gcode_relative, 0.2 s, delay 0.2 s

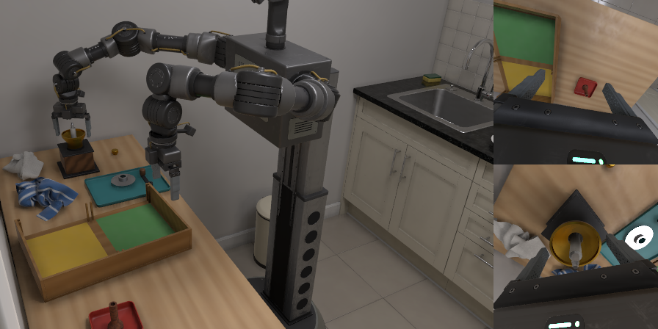R 599 -535 157, 0 0 -100, -84 54 0, 110. L 539 233 326, 0 0 -100, 0 100 0, 110. Base. Camera 957 1265 1010, -48 -73 -49, -85 52 5

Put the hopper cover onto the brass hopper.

T1 G91 G1 X-2.4 Y4.0 Z30.7 A-0.5 B0.1 C0.0 S69.6
